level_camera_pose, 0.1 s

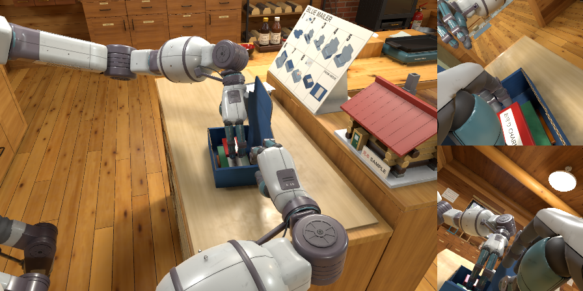R 88 442 548, -14 57 81, -9 -82 56, 14, tips 21 41 153, 30 75 155, 6 76 155. L 37 528 770, 5 100 0, -14 1 99, 80, tips 21 -7 153, 30 -107 155, 6 -108 154. Base. Camera 1388, 0 57 82, 100 1 0
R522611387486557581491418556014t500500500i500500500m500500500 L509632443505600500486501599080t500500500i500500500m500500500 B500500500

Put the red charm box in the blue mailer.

R522610387486557581491418556014m501501500 L510637442505600500486501599065t501483500i500511500m500505499
